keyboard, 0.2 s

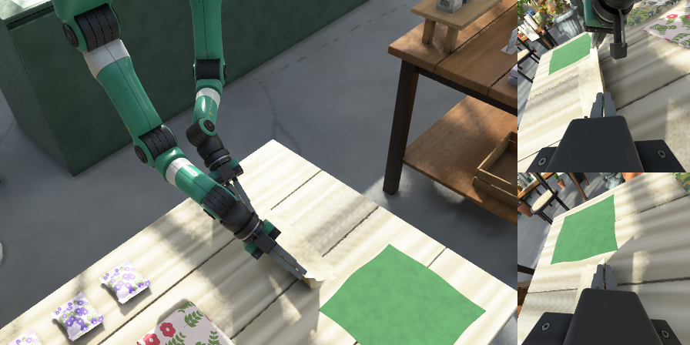R 32 1013 700, 69 64 -33, -69 46 -56, 2. L -82 1014 883, 49 52 -70, -87 25 -43, 2. Base. Camera 1069, -4 70 71, 100 6 0

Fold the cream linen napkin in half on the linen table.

R> a21 f14 s14 i4 e1 l2 x1 L> a22 f14 s15 i3 e1 l4
